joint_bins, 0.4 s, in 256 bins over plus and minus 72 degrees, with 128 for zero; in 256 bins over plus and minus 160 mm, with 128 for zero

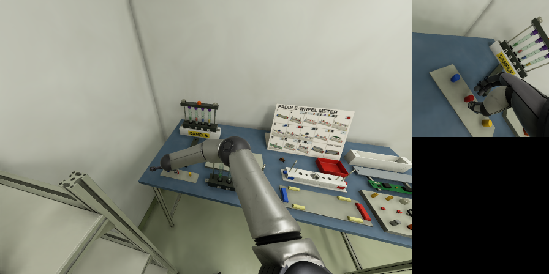R joints 100 17 49 78 -114 -57 104, 613 -80 893, 0 0 -100, 89 -46 0, 22, tips 12 22 105, 20 57 105, 6 57 106, -8 34 55. Torso joints 825. Base. Head -24 40. Camera 129 -36 1508, 70 -31 -64, -41 -91 0

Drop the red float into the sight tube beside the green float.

127 127 127 127 127 129 129 21 128 132 128 128 124 128 128 122 128 128 128 128 128 128 128 128 128 128
